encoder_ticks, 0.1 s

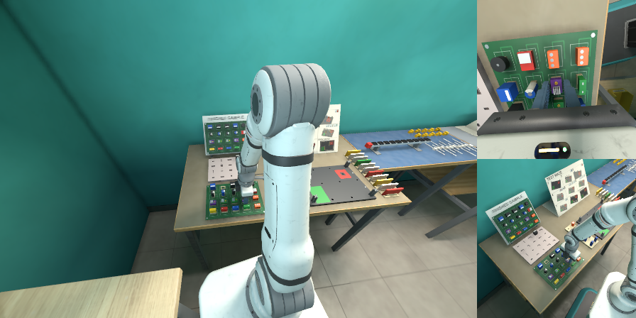R joints 4 17 137 0 26 96, 411 -28 835, 0 0 -100, -98 18 0, 26. Torso joints 431. Camera 4 126 1470, 71 -21 -67, -29 -96 0
2099,2241,3603,2047,2347,3139,26,431

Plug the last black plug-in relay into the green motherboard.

2099,2231,3601,2047,2358,3139,34,431
